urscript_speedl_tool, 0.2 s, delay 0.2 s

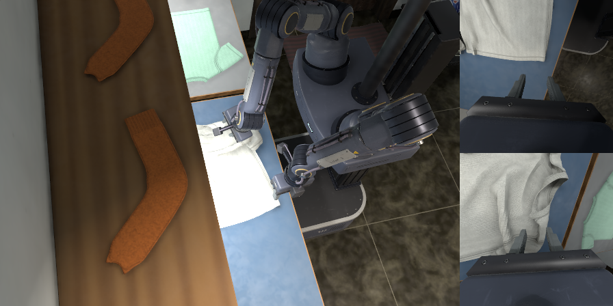R 89 1382 775, -23 90 36, -47 -43 77, 41. L 250 1297 504, -8 100 -3, 93 9 35, 45. Base. Camera 1450, 6 90 44, 100 -7 0

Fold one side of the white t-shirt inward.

speedl(in_tool([-0.005, 0.011, 0.078, 0.00, 0.00, 0.00]), a=5) # right
rq_move(161) # right
speedl(in_tool([0.000, 0.000, 0.000, 0.00, 0.00, 0.00]), a=5) # left
rq_move(151) # left
set_base([0.000, 0.000, 0.00])
